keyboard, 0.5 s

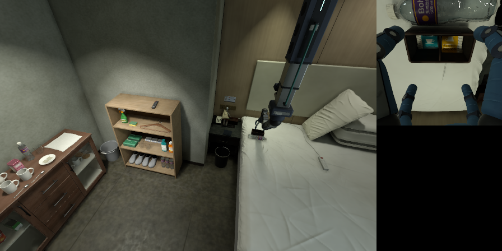R 963 1383 1832, 0 100 0, -46 0 89, 133, tips 0 -74 146, 74 0 147, 0 74 146, -74 0 147. Base. Camera 1529, 0 60 80, 100 0 0

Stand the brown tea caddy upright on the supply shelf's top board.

> a1 f65 w8 e1
